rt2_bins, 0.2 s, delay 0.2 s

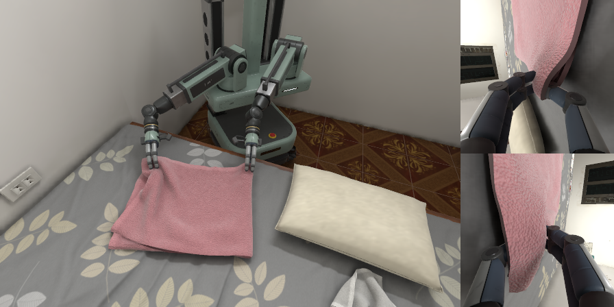R 392 -653 59, 90 -18 -40, 39 -8 92, 8, tips 0 -18 147, 12 7 148, -12 7 148. L 551 -298 56, 80 -45 -40, -35 20 -92, 0, tips 0 7 146, 12 -8 147, -12 -6 147. Camera 1068 -612 775, -63 28 -73, 39 92 1

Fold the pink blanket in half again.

0 128 128 128 128 128 128 255 128 128 128 128 128 128 128 128 128 129 127 127 132 133 128 180 128 137 129 128 121 129 128 120 128
